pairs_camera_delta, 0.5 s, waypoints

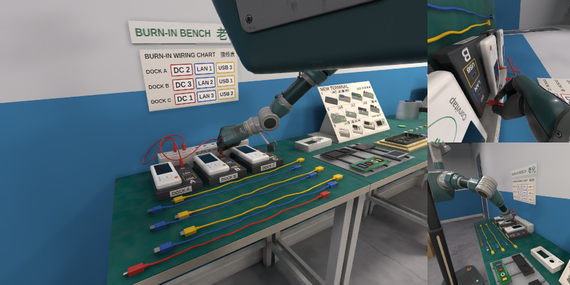R 32 28 807, -39 47 79, -87 7 -48, 1, tips 14 34 125, 16 56 127, 6 45 62, -10 43 56, -22 42 51. Base. Camera 345, -7 -95 -31

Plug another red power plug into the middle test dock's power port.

position x=+0 y=+9 z=+3 rotation rx=-0.7 ry=+0.1 rz=-0.3 grip=-1 thumb thumb_x=+2 thumb_y=+12 thumb_z=-3 index index_x=+2 index_y=-13 index_z=-4 middle middle_x=+0 middle_y=+0 middle_z=+0 ring ring_x=+0 ring_y=-1 ring_z=+0 little little_x=+1 little_y=-1 little_z=+1
